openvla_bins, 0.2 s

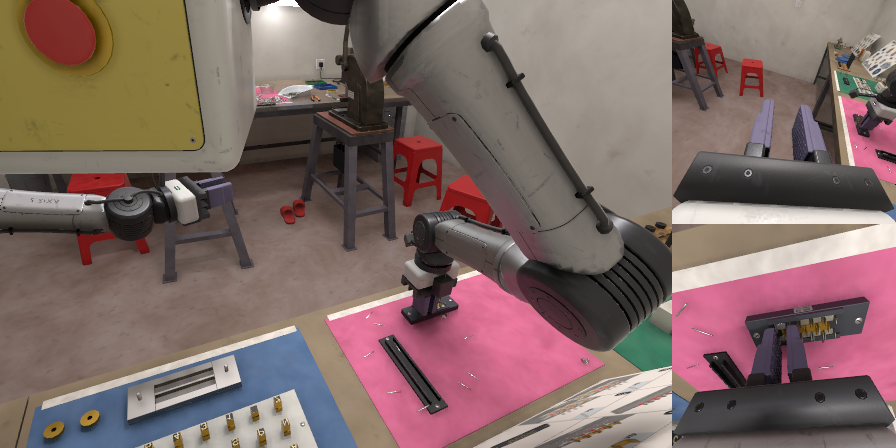R 180 163 764, -3 86 50, 91 -18 38, 10. L -230 -69 761, 77 -30 56, 64 41 -65, 24. Base. Camera 554, 3 -86 -51

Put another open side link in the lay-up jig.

128 128 128 128 128 128 68 128 128 128 128 128 128 64 128 128 128
